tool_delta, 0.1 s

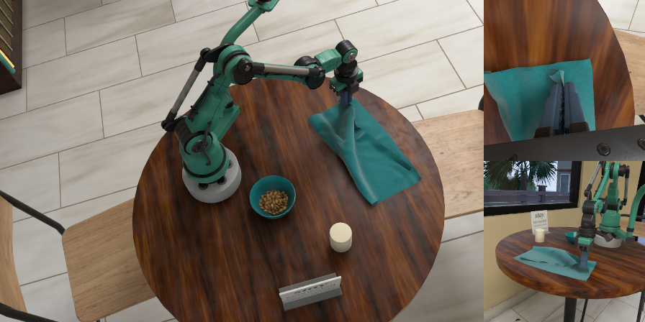R 80 1079 798, 0 100 0, 85 0 52, 2. Camera 1866, -15 85 51, 98 17 0

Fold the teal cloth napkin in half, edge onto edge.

R500501503500500501503
